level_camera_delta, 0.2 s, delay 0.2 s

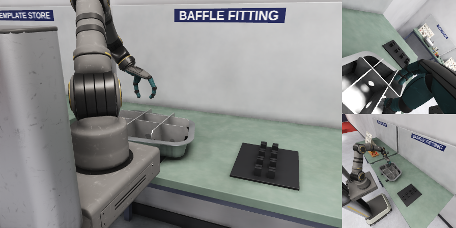R -97 286 1003, 6 100 -4, 93 -7 -35, 39, tips 13 14 104, 20 66 105, 6 66 105. Base. Camera 483, 0 34 94, 100 0 0

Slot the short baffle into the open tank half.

R539471471504500506511t500495500i500505500m500504500 B500500500
